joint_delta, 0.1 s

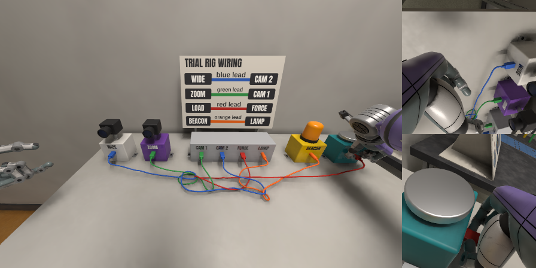R joints 137 58 -121 60 -114 71 -74, 599 -588 40, 21 -1 -98, -3 -100 0, 4, tips 16 34 106, 18 59 108, 6 45 63, -10 43 56. L joints 93 108 -63 104 145 -60 110, 445 393 177, 60 -80 -3, 0 -3 100, 26, tips 15 -19 124, 15 -76 125, 6 -44 74, -10 -40 66. Torso joints 330. Base. Camera 203 0 393, 85 1 -52, 1 -100 0

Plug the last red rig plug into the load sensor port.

R500500500501500501498499t498499500i500501501m500500500r500500500 L500500500500500500500499t500500500i500501500m500500500r500500500
